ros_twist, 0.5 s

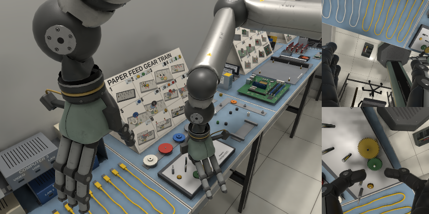R 405 49 855, -1 -6 -100, -78 62 -3, 28, tips 0 -24 129, 23 103 129, 0 22 131, -23 100 131. L 474 341 1120, 0 0 -100, 0 -100 0, 126, tips 0 76 145, 23 -74 147, 0 -74 147, -23 -74 147. Base. Camera 233 533 1426, 44 -71 -55, -87 -49 -5

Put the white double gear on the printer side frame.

right_twist: {linear: {x: 0.030, y: 0.000, z: 0.047}, angular: {x: 0.00, y: 0.00, z: -0.04}}
right_gripper: {position: 0.028}
right_thumb: {thumb_x: 0.000, thumb_y: 0.000, thumb_z: 0.000}
right_index: {index_x: 0.000, index_y: 0.000, index_z: 0.000}
right_middle: {middle_x: 0.000, middle_y: 0.000, middle_z: 0.000}
right_ring: {ring_x: 0.000, ring_y: 0.000, ring_z: 0.000}
left_twist: {linear: {x: 0.000, y: 0.000, z: 0.000}, angular: {x: 0.00, y: 0.00, z: 0.00}}
left_gripper: {position: 0.126}
left_thumb: {thumb_x: 0.000, thumb_y: 0.000, thumb_z: 0.000}
left_index: {index_x: 0.000, index_y: 0.000, index_z: 0.000}
left_middle: {middle_x: 0.000, middle_y: 0.000, middle_z: 0.000}
left_ring: {ring_x: 0.000, ring_y: 0.000, ring_z: 0.000}
cmd_vel: {linear: {x: 0.000, y: 0.000}, angular: {z: 0.000}}
